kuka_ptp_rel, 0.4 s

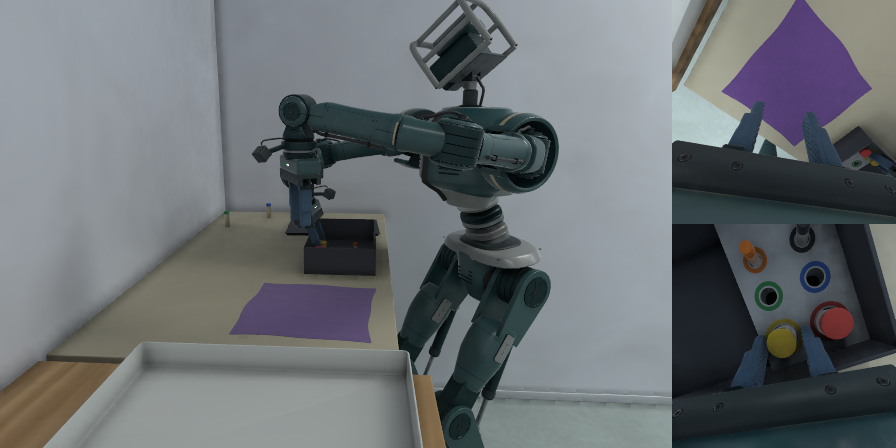R joints 73 49 -84 106 -82 86 92, 382 -168 873, -28 20 -94, 59 80 -1, 39. L joints 98 26 -86 69 -86 100 -136, 560 159 1045, 0 0 -100, 0 -100 0, 45. Torso joints 379. Base. Camera 895 1083 1284, -39 -88 -25, -91 41 0

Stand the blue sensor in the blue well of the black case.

R: PTP_REL {A1 2.02, A2 0.61, A3 1.39, A4 1.06, A5 2.11, A6 2.31, A7 0.96}
R: GRIP(52.1)
